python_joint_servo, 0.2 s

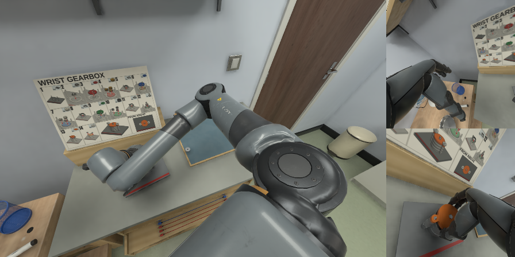R joints 76 41 -92 120 50 -105 142, 494 -58 89, 1 -5 -100, 70 -71 4, 64, tips 17 6 124, 27 87 125, 6 87 124, -14 43 56. L joints 89 87 -48 111 -96 103 -115, 480 218 432, 0 0 -100, -92 -40 0, 96, tips 17 13 122, 29 -106 123, 6 -107 125, -18 -107 121. Torso joints 724. Base. Head -38 45. Camera 114 -50 602, 55 -44 -71, -62 -78 0
right.servo_j([1.330, 0.714, -1.603, 2.087, 0.880, -1.835, 2.470])
right.gripper.move(0.064)
right.move_thumb(0.017, 0.006, 0.124)
right.move_index(0.027, 0.087, 0.125)
right.move_middle(0.006, 0.087, 0.124)
right.move_ring(-0.014, 0.043, 0.056)
left.servo_j([1.559, 1.522, -0.834, 1.943, -1.684, 1.792, -2.005])
left.gripper.move(0.096)
left.move_thumb(0.017, 0.013, 0.122)
left.move_index(0.029, -0.106, 0.123)
left.move_middle(0.006, -0.107, 0.125)
left.move_ring(-0.018, -0.107, 0.121)
torso.move(0.724)
base.move(0.000, 0.000, 0.000)
head.move(-0.671, 0.786)

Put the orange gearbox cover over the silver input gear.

right.servo_j([1.327, 0.711, -1.602, 2.079, 0.881, -1.836, 2.473])
right.gripper.move(0.049)
right.move_thumb(0.018, 0.029, 0.122)
right.move_index(0.026, 0.075, 0.125)
right.move_middle(0.006, 0.076, 0.123)
right.move_ring(-0.013, 0.043, 0.056)
left.servo_j([1.560, 1.520, -0.835, 1.942, -1.685, 1.793, -2.005])
